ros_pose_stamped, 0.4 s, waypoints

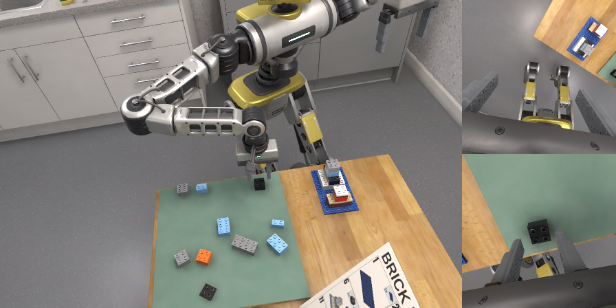R 295 -273 64, 0 0 -100, -45 -89 0, 46. L 369 105 386, 0 0 -100, -9 -100 0, 110. Base. Camera 851 -563 823, -65 25 -72, 48 87 -13
right_pose: {position: {x: 0.2953, y: -0.2729, z: 0.0642}, orientation: {x: 0.973, y: -0.231, z: 0.000, w: 0.001}}
right_gripper: {position: 0.0456}
left_pose: {position: {x: 0.3695, y: 0.1053, z: 0.3857}, orientation: {x: 0.999, y: -0.047, z: 0.001, w: 0.001}}
left_gripper: {position: 0.1100}
base: {forward: 0.0000, left: 0.0000, turn_left: 0.000}

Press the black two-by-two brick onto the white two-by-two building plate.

right_pose: {position: {x: 0.2945, y: -0.2734, z: 0.0321}, orientation: {x: 0.972, y: -0.235, z: 0.000, w: 0.001}}
left_pose: {position: {x: 0.3696, y: 0.1052, z: 0.3857}, orientation: {x: 0.999, y: -0.047, z: 0.001, w: 0.001}}
base: {forward: 0.0001, left: 0.0000, turn_left: 0.000}
